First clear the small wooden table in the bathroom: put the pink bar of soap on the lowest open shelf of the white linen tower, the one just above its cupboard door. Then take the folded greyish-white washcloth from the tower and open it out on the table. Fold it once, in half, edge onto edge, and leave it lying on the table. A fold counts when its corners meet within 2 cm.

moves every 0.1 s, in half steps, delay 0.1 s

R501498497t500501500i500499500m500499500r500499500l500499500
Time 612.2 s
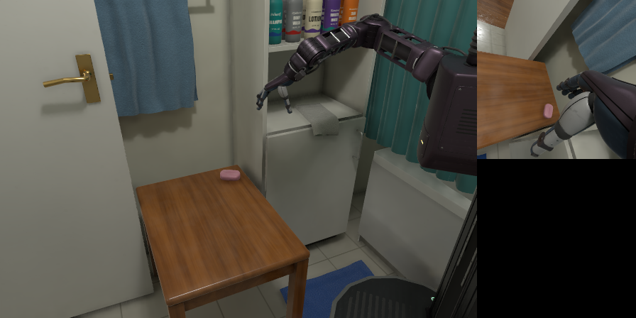C529 R530598505500600500407500537080t513490603i518589604m503590605r489590602l476588586e608546536

R491498504499506503500t500505501i500498501r500496500l500497501
R477498517497516508500t500521504i500488503m500492501l500498501
R460498529495526513500t500501501i500498501m500497500
R450498536494532516500
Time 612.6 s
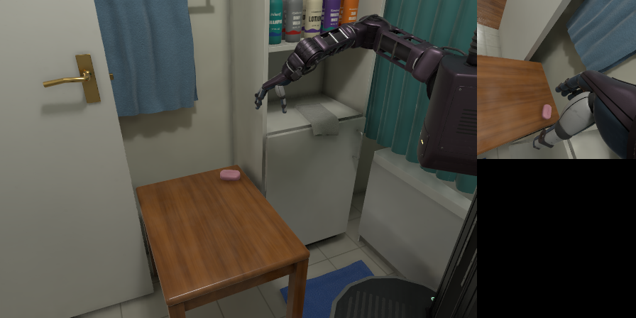C529 R527597508497600498410498544070t512501606i518582606m503585606r490586602l476586587e607547536

R447496537493536519500
R445496538493538519500
R446496540493538519500l500499501
R446498540493536519500
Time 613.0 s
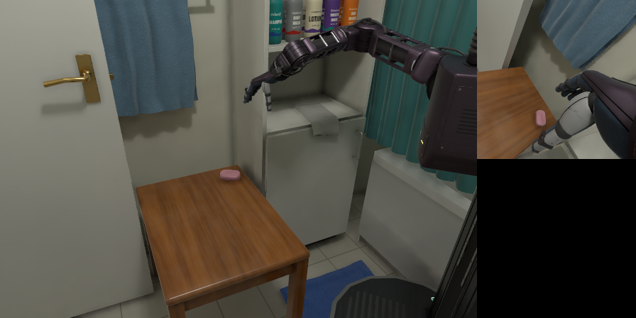C529 R514597517483598495426490567080t513493604i518586605m503586605r490586602l476585587e600550533

R446496540493536519500l501500500
R448496541493536519500l500501500
R454496543493538519500
R458498548496538520500
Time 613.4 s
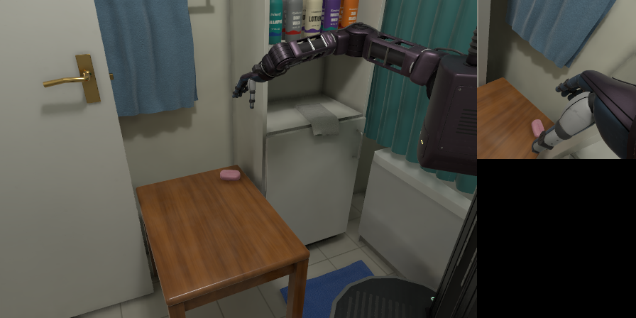C529 R505596524472596496444487582080t513493604i518586605m503586605r490586602l477585587e596552530

R465496553496538520500
R471496557493536519500
R474496560493536519500
R475498562493536519500
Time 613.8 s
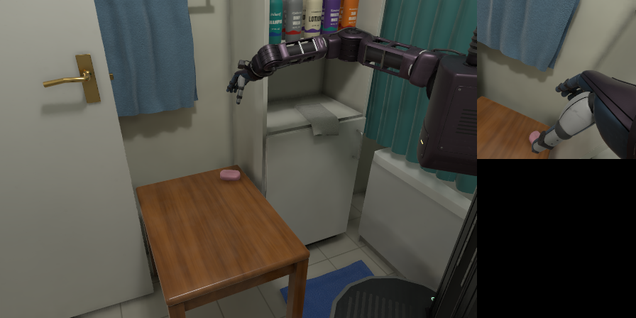C529 R497596536459591500468486594080t513493604i518586605m503586605r490586602l476586587e590555527

R475496562495536518500
R477496561495536518500
R479496556495534518500
R480496548494532516500
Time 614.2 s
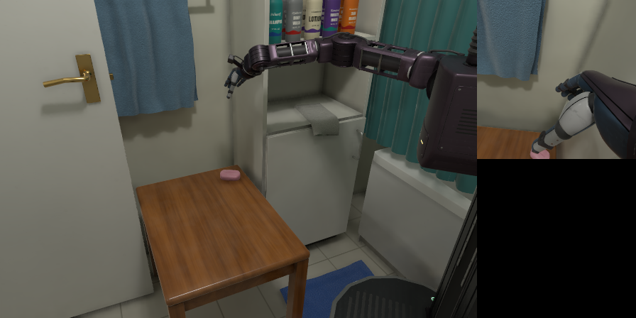C529 R492595549450586507494489599080t513493604i518586605m503586605r490586602l476586587e585558523

R483498541495526513500
R486496533498522510500
R492498521499514507500
R497498508
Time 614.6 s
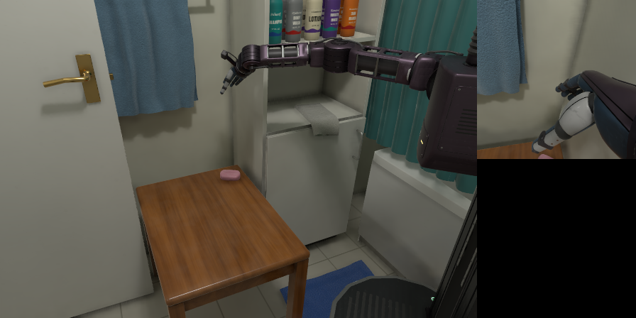C529 R488595558444582513513493599080t513493604i518586605m503586605r490586602l476586587e577561514

hold
hold
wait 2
R503496497
R502494495
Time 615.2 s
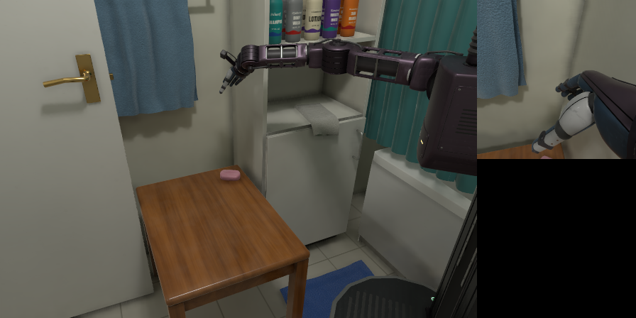C529 R488595558444582514513493599080t513493604i518586605m503586605r490586602l476586587e577561514

hold
hold
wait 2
R501502497
R501506497e499504498
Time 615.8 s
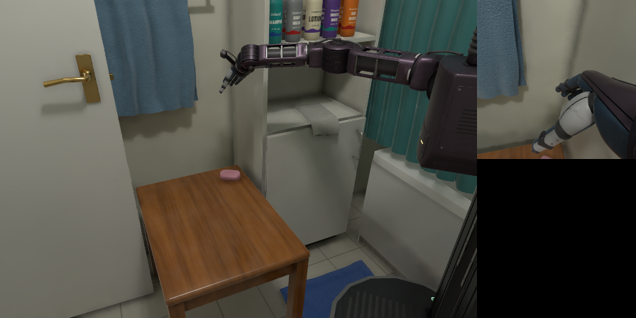C529 R488595558444582514513493599080t513493604i518586605m503586605r490586602l476586587e577560514

R501514497e499512498
R503520497e501522502
R503530497e501532502
R502536499e500540500
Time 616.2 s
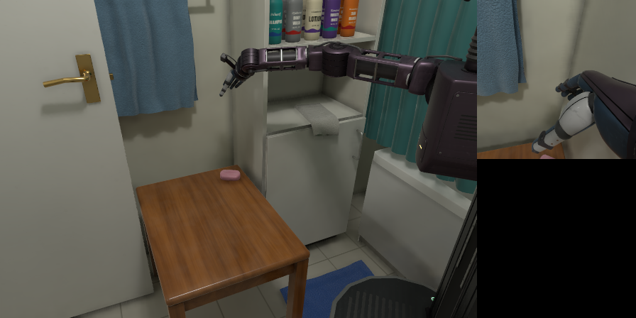C529 R488598558444582514513493599080t513493604i518586605m503586605r490586602l476586587e577563514

R502544499e499548498
R501550497e499554498
R501558497e500558500
R501562497e500558500
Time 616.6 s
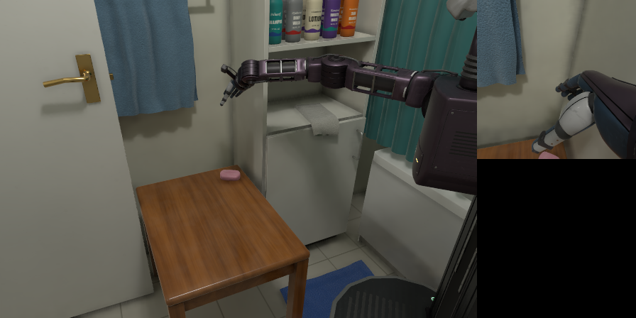C529 R488608558444582514513493599080t513493604i518586605m503586605r490586602l476586587e577572514

R501554497e500552500
R501542497e500544500
R501532497e497538499
R501536497e499540498
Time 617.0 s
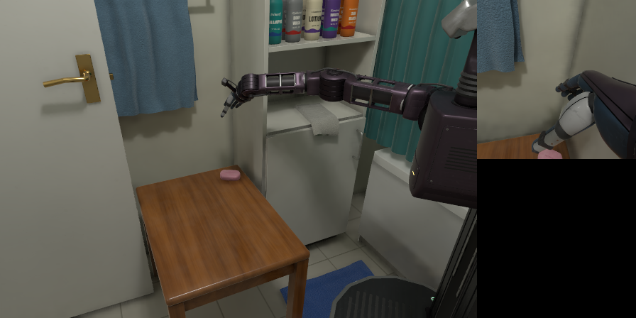C529 R488619558444582514513493599080t513493604i518586605m503586605r490586602l476586587e577582514

R501542497e500546500
R502542499e500544500
R502544499e500546500
R501546497e500550500
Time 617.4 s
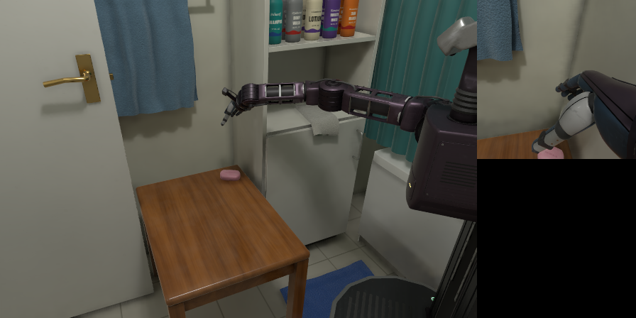C529 R488627558444582514513492599080t513493604i518586605m503586605r490586602l476586587e577590514

R501544497e500548500
R501542497e500544500
R501540497e499542498
R501540497e499542498
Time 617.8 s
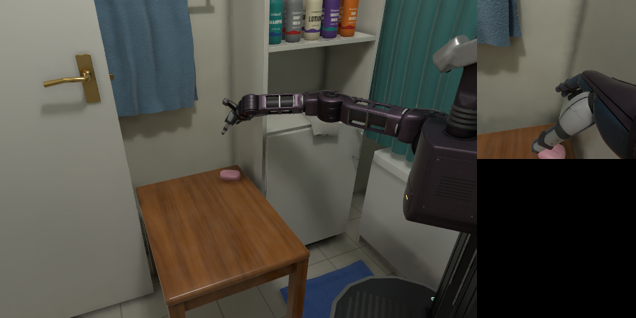C529 R488637558444582514513493599080t513493604i518586605m503586605r490586602l476586587e577602514

R501542497e500546500
R501546497e500550500
R502550499e500552500
R502548499e500550500
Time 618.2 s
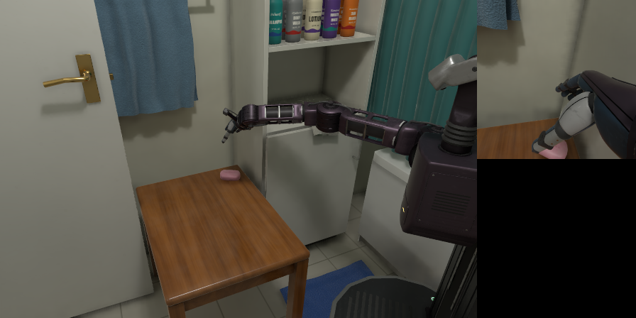C529 R488647558444582514513493599080t513493604i518586605m503586605r490586602l476586587e577611514

R501550497e500552500
R501548497e500550500
R501546497e499548498
R501544497e499548498
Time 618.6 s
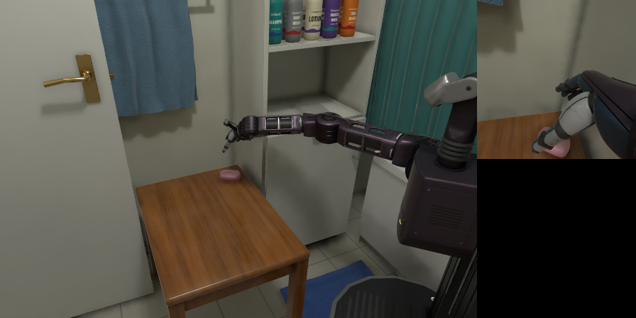C529 R488657558444582514513493599080t513493604i518586605m503586605r490586602l476586587e577621514

R501546497e500550500
R502548499e500550500
R502546499e500550500
R502546499e499550498
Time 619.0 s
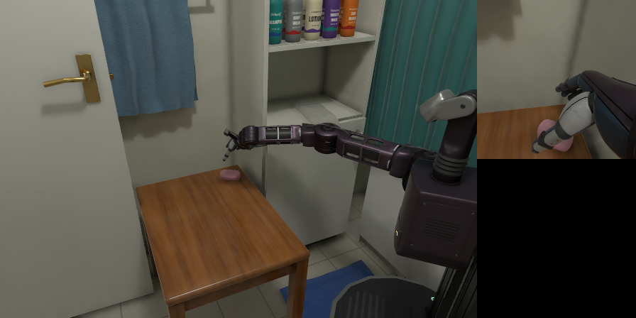C529 R488665558444582514513493599080t513493604i518586605m503586605r490586602l476586587e577628514

R501548497e499550498
R501546497e499548498
R501538497e499546498
R501530497e498542501
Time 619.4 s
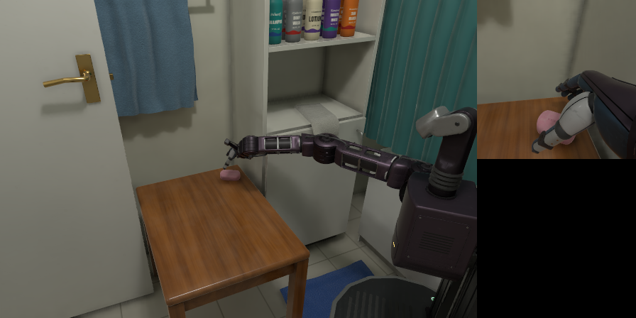C529 R488676557444582514513493599080t513493604i518586605m503586605r490586602l476586587e577640514

R502522499e498528501
R502516499e500516500
Re500508500
hold
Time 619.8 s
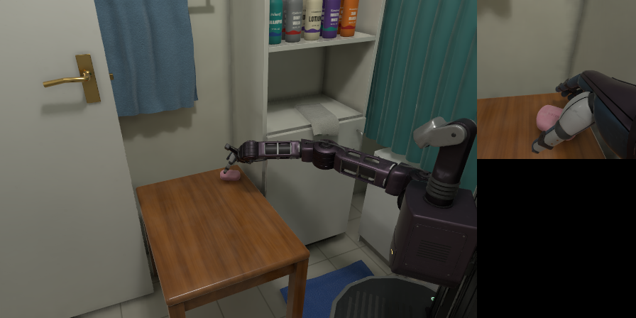C529 R489679558444582514513493599080t513493604i518586605m503586605r490586602l476586587e577644514

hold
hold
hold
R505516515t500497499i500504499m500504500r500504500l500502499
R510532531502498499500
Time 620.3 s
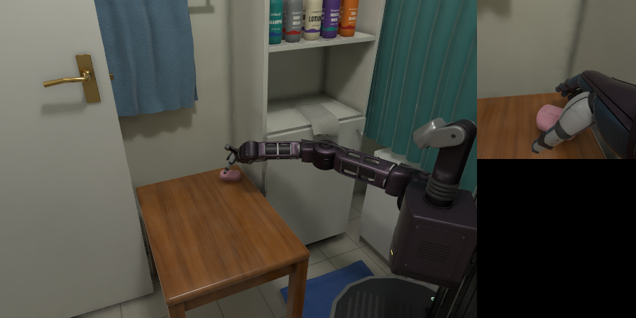C529 R489679558444582514513493599080t513493604i518586605m503586605r490586602l476586587e577644514

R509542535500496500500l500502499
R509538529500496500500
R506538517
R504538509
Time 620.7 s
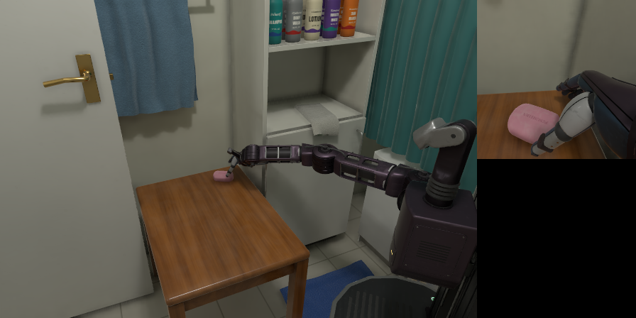C529 R490687564444582512511493599080t512490603i518588605m503590605r489590602l476588586e577649515

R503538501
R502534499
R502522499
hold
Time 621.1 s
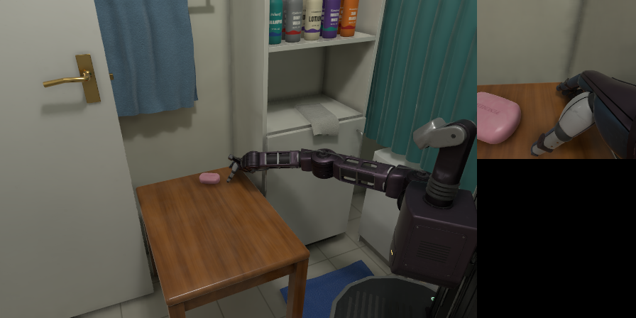C529 R491695565444582513511492599080t513490603i518588605m503590605r489590602l476588586e577653514

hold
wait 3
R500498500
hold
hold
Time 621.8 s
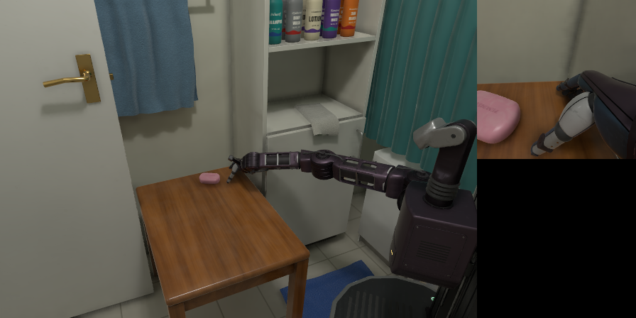C529 R491695565444582513511492599080t513490603i518588605m503590605r489590602l476588586e576654514

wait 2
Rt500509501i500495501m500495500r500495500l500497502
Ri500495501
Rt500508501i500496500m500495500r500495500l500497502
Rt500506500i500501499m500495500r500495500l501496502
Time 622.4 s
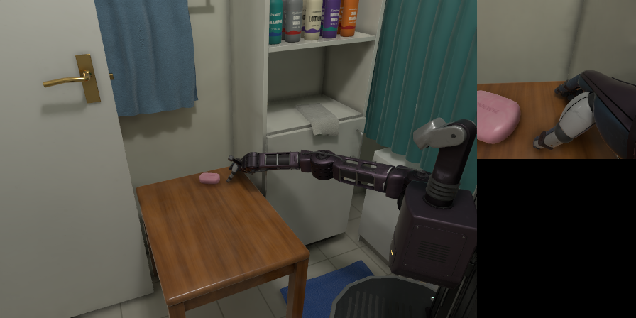C529 R490695565444582513511492599072t513498604i518581607m503585605r490586602l476585587e576654513

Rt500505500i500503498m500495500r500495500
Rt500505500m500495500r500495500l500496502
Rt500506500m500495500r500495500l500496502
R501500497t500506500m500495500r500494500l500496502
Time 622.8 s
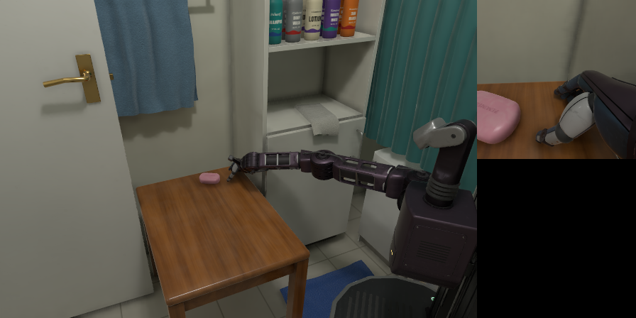C529 R491695565444582513511492599062t513504604i517579607m503579605r490581602l477581589e576654513

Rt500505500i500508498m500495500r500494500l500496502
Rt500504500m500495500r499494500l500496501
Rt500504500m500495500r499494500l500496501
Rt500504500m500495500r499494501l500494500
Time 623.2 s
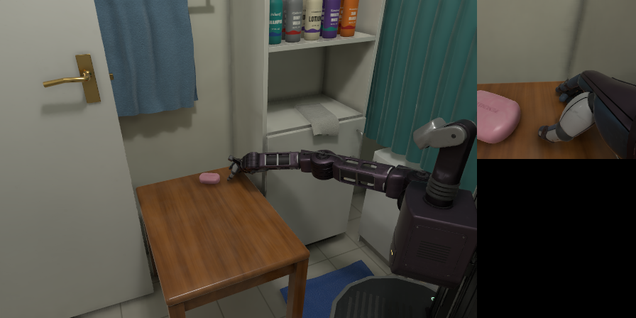C529 R491695565444582513511492599057t513510604i517586605m503573605r490576602l477575592e576654513

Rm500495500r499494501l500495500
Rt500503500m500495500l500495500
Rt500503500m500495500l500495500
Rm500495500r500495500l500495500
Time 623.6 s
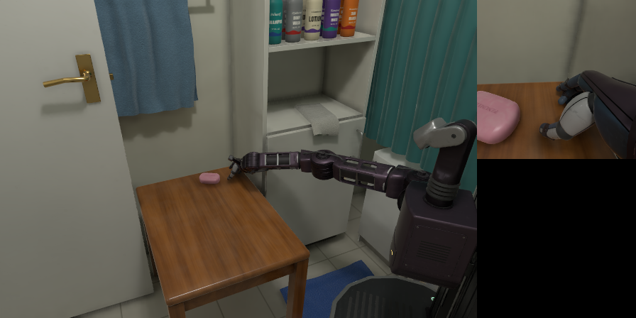C529 R491695565444582513511492599050t513514604i517587605m503567605r490574602l477568592e576654513

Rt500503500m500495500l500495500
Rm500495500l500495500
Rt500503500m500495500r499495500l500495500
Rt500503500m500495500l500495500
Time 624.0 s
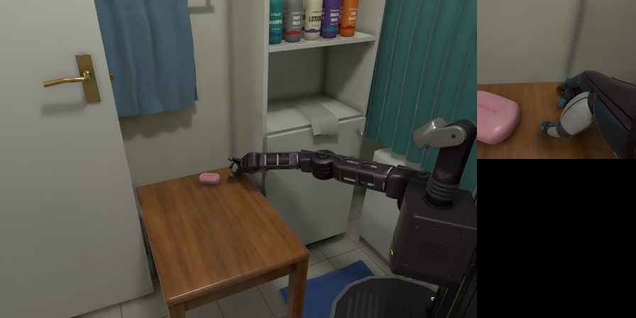C529 R491695565444582513511492599044t513517605i517587605m504560605r490572602l477562592e576654513

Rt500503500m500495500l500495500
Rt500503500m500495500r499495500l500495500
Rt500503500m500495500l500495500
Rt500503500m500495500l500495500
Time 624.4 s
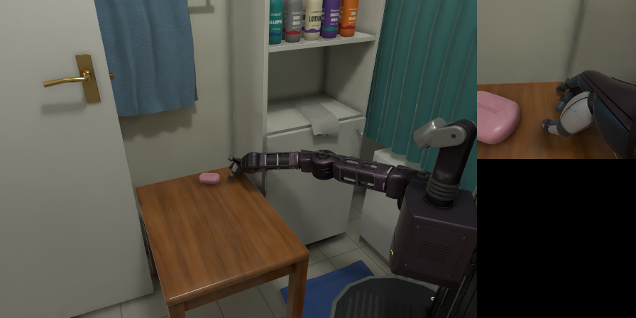C529 R491695565444582513511492599037t513521605i517587605m504553605r490570602l477555592e576654513

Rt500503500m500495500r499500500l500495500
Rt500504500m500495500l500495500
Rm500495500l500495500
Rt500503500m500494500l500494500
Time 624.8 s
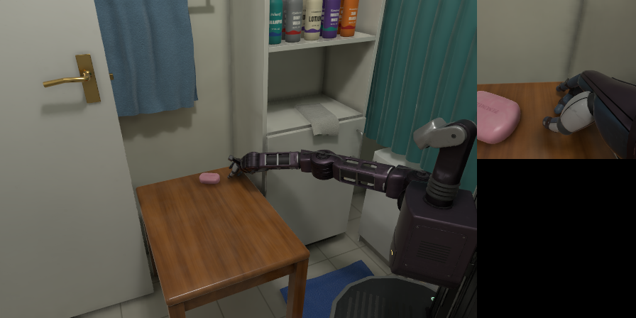C529 R491695565444582513511492599030t513524605i517587605m504548606r490570602l477550592e576654513

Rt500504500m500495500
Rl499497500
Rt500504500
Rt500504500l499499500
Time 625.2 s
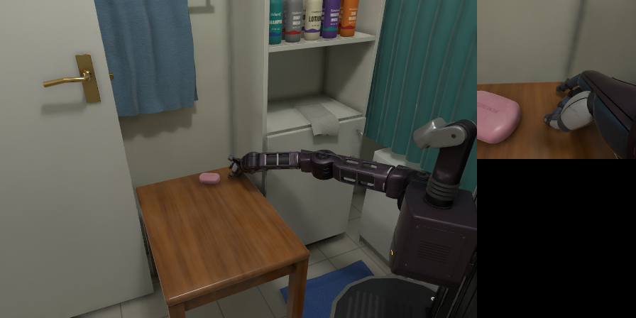C529 R491695565444582513511492599023t513529605i517587605m504542606r490570602l478544592e576654513

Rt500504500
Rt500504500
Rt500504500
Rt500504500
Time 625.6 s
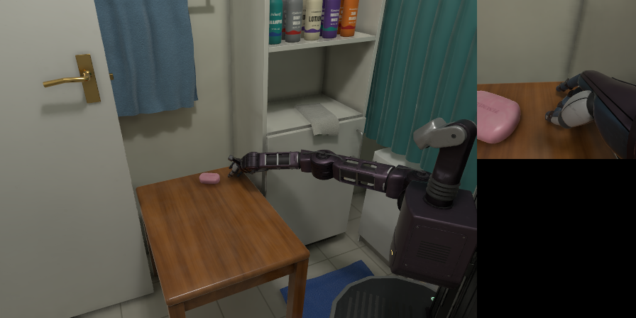C529 R491695565444582513511492599019t513533605i517587605m504542606r490570602l478544592e576654513

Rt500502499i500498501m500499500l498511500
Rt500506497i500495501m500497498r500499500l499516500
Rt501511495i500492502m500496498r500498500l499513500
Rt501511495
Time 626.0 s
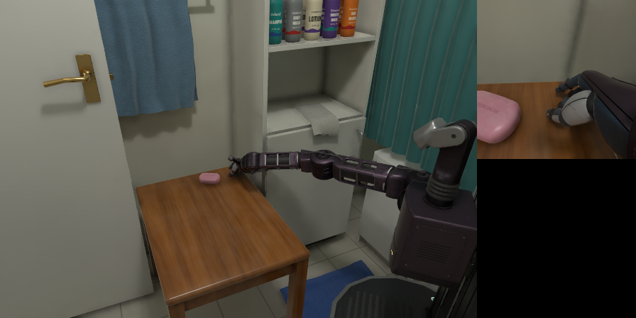C529 R491695565444582513511492599012t514538603i517583606m503541605r490570602l477556592e576654513

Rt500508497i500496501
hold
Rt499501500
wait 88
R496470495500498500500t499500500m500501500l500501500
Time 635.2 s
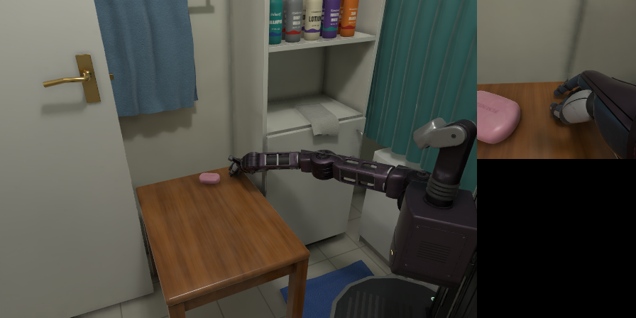C529 R491695565444582513511492599000t514546600i517578607m503539604r490570602l477559592e576654513

R490444493502496499500t498485505i500503499m499513504r499503501l499509500
R486438489509486496500t498460507i500508498m499531505r499512501l499520498
R485460482517478490500t498451503i500511497m499545501r500520500l500524495
R485480481520472486500t500459498m501533498l500519494
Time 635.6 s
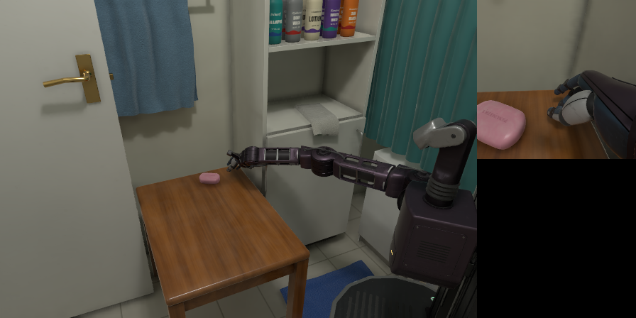C529 R488686564445583513505488599038t512521607i517583606m502561609r489578603l476574591e576649514

R485490481522470486500
R485494481523468487500m501508498
R485494481521468488500m500505499
R485496481520470486500
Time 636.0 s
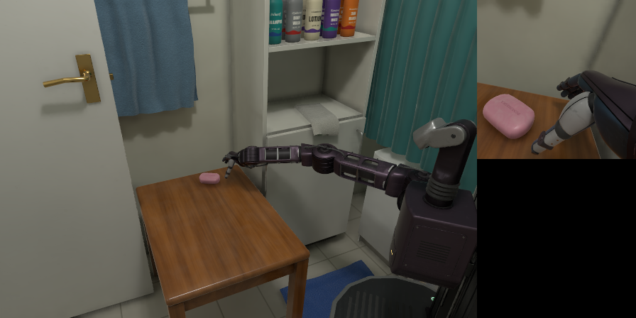C529 R486685561450585514486475596080t513491604i517589604m503586606r490589602l476588586e577648515

R486496480520470486500
R486496480523470487500
R487496482523470487500
R485496482520470486500
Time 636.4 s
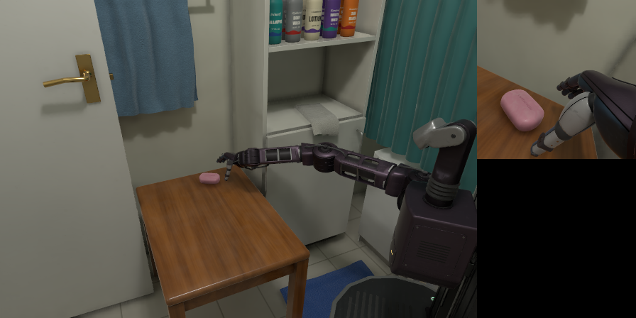C529 R483684557455588518461463584080t513490603i517589604m503590605r490590602l476588586e578647516

R485496481520470486500
R485496481521470488500
R486496480521470488500
R487496482519474489500
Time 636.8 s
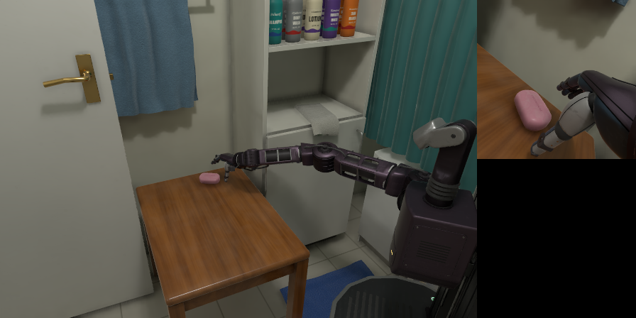C529 R480684553459589522441457568080t513490603i517589604m503590605r490590602l476588586e578647515

R491496484517478490500
R492496488514482492500
R493496490510484493500
hold
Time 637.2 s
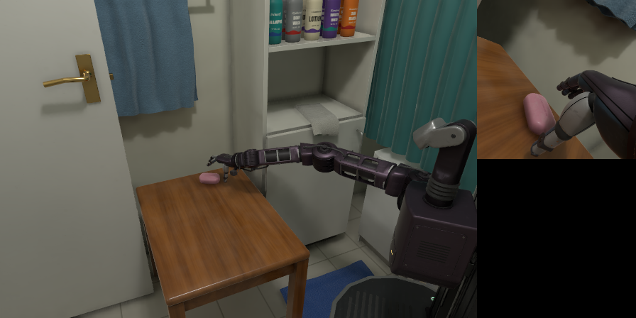C529 R478684551462589525430454555080t513490603i517589604m503590605r490590602l476588586e577647515

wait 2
R502498499500500500500
Rt506499500i501502499m500504499r499503499l500502499
R501498497t505491496i501504498m500506498r499506498l499502499
Rt505490496i501505498m500506499r499506498
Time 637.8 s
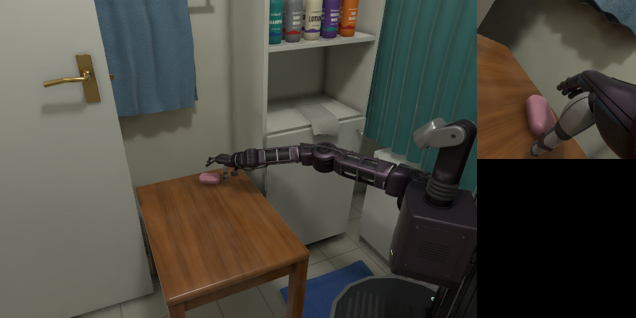C529 R477684551462589526427454551080t514489603i518590604m503590605r490590602l476588586e577647514

Rt505491496i501506497m500506498r499506498l498502499
Ri501506497m500506498r499506497
Rt505498499i501506497m500506498r499506497l499502499
Rt506499499i500505498r500506497l500502499
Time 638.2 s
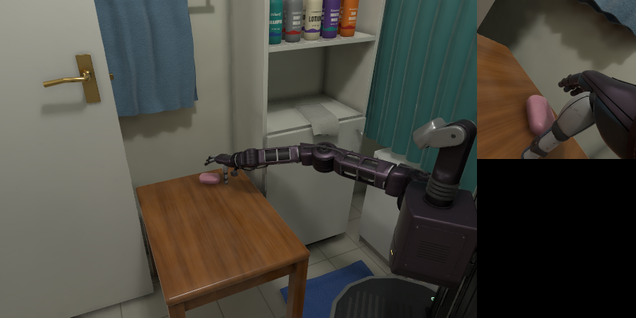C529 R477684550462589526427454551080t521479599i519596601m503599603r488598599l474591584e577647514

Rt506499499i500504498l500502499
Rt506498498i500503498m500502499
Rt506499499m500502500l499502499
Rt505499499i500502499
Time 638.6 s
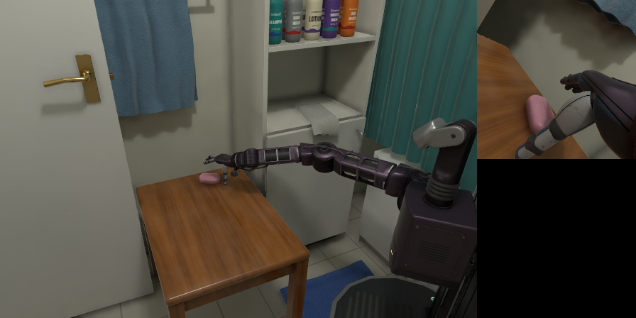C529 R477684550462589526427454551080t528479598i519602598m503603602r488604596l474592583e577647514

Rt504499498m500501500
Rt506497497m500502500l500502499
Rt504497498
Rt503500499
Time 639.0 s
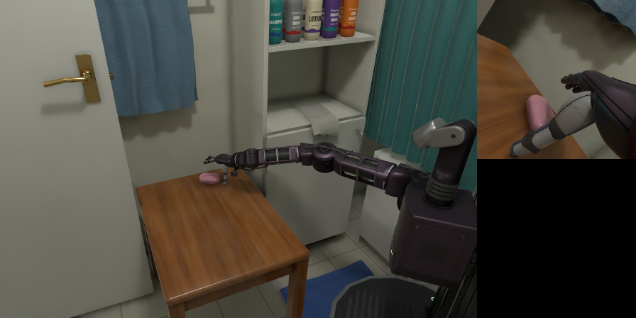C529 R477684550462589526427454551080t536479597i519604597m503606602r488604596l473595581e577647514

Rt513514501i501504497m500503499
Rt532547492i502507494m500509495r499504497l498502498
Rt529581476i503515487m501513492r498509494l497503497
Rt497591464i503516485m501515490r498514489l494509491
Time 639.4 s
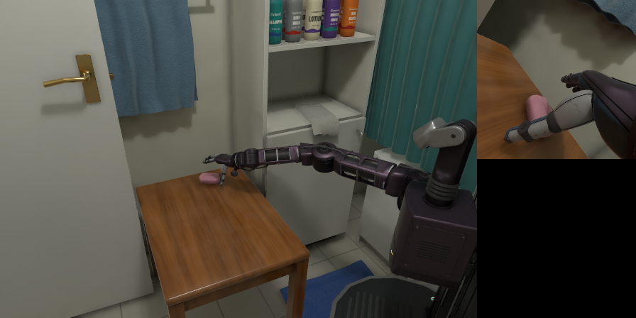C529 R477684550462589526427454551080t563508594i520607594m503613599r488607595l473594582e577647514

Rt481561473i501510490m500513490r498511491l494510489
Rt477527490m500509492r499508493l496506493
Rt489507499i500501499r499504496l498502497
Rt493504500
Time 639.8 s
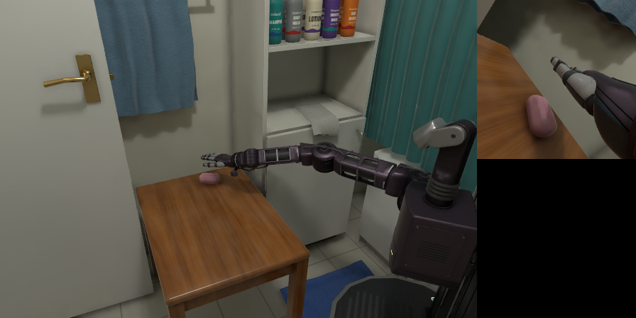C529 R477684550462589526427454551028t555583563i522620582m504628587r486620584l468602574e577647514

R503504497499500498500t494503499m500501498r500501498l499502497
R507524492497498493500t495502500m500501498
R511544491493498490500t499500500m500500499r500500499
R512552488492498488500t499501500m500499501
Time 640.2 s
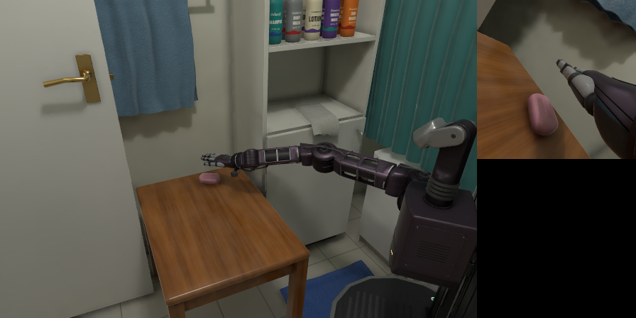C529 R478687550465590524425457551026t548587562i522621581m504630584r485622581l467601574e577648514

R512548488492498488500t499501500
R509538491496498491500
R506534495498500495500t501500500
R503532497
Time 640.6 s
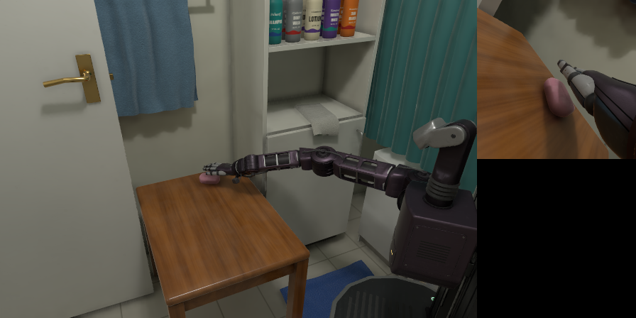C529 R480695548470593520422464552025t547587562i522621581m504629586r485621581l467601574e577651514

R501526497
R501514497t499500500
hold
Rt498501500
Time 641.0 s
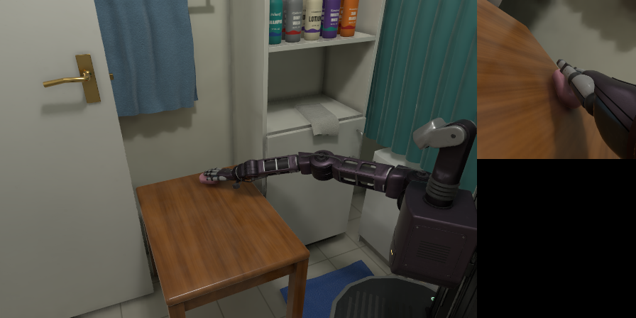C529 R480701548472594519422466552025t548587562i522621581m504629586r485621581l467601574e576654513

hold
Rt499500500
R502498499t499500500
R502500499499500498500t501500500
R502502499t501500500
